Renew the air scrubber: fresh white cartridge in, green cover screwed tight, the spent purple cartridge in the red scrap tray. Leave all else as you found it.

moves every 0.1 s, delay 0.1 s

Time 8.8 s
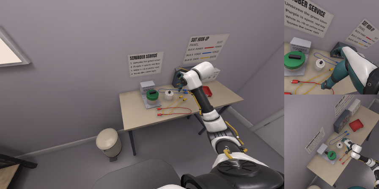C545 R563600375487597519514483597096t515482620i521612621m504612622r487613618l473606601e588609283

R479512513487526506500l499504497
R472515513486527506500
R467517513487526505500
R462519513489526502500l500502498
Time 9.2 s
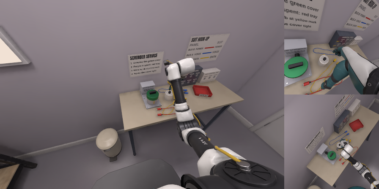C545 R556606380483598507548502588096t515482620i521612621m504612622r487613618l473606601e557613297

R460519513491525499500
R456520513493523495500
R454519511495520492500
R455516508498515490500l499502498
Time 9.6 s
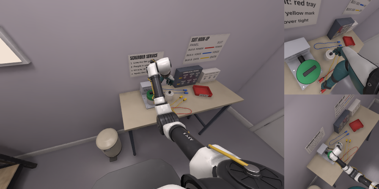C545 R538616386485599498577513563096t515482620i521612621m504612622r487613618l473605601e532608303

R460512506500511489500
R469507503501507490500
R478503502502504493500
R489500500
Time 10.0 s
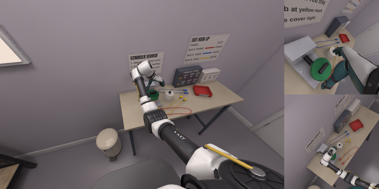C545 R526621389497600499586503551096t515482620i521612621m504612622r487613618l473605602e517602303

hold
hold
hold
hold
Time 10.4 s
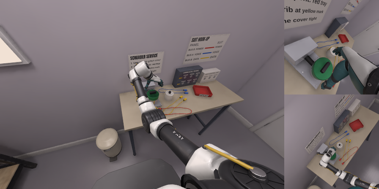C545 R523621389500600500586500550096t515482620i521612621m504612622r487613618l473605602e514601302

hold
R499497498
R498497497
hold
R499498498
hold
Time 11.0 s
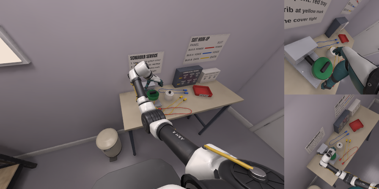C545 R523621389500600500586500550096t515482620i521612621m504612622r487613618l473605602e514601302

hold
R500505498
R501513498
R501524498500499500500
R502530498
